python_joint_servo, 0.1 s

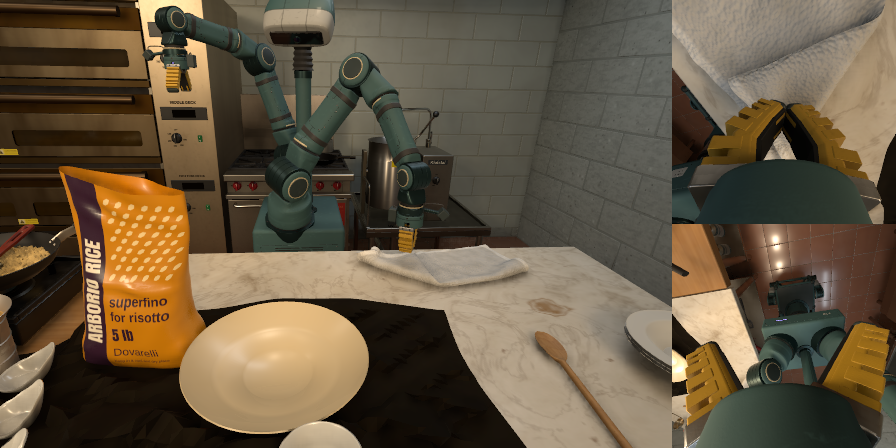R joints -44 19 6 77 -15 100 49, 390 48 448, 0 0 -100, 0 -100 0, 87. L joints 34 -38 -100 124 -35 40 38, -269 394 68, 0 0 -100, 45 89 0, 0. Torso joints 128. Camera 5 1302 490, -8 -93 -36, -100 8 2
right.servo_j([-0.760, 0.333, 0.105, 1.339, -0.263, 1.737, 0.854])
right.gripper.move(0.087)
left.servo_j([0.588, -0.657, -1.744, 2.158, -0.616, 0.689, 0.669])
left.gripper.move(0.000)
torso.move(0.128)

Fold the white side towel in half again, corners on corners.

left.servo_j([0.582, -0.638, -1.779, 2.142, -0.568, 0.682, 0.752])
left.gripper.move(0.040)
